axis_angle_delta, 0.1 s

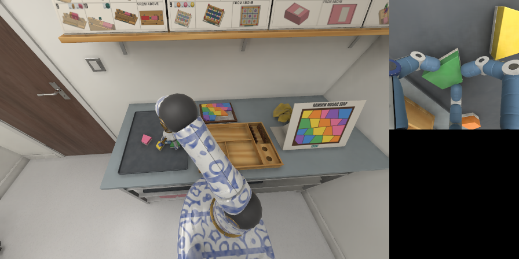R 459 256 30, 0 0 -100, 89 46 0, 36, tips 0 -30 133, 16 10 129, -24 18 134. Base. Camera 15 147 745, 61 -4 -79, -6 -100 0

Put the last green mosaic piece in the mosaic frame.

position: 0.0 -0.1 1.9; gripper: 2.1; thumb: 0.0 0.9 -0.4; index: -0.1 0.0 0.0; middle: 0.6 -1.1 -0.5
base: 0.0 0.0 0.0
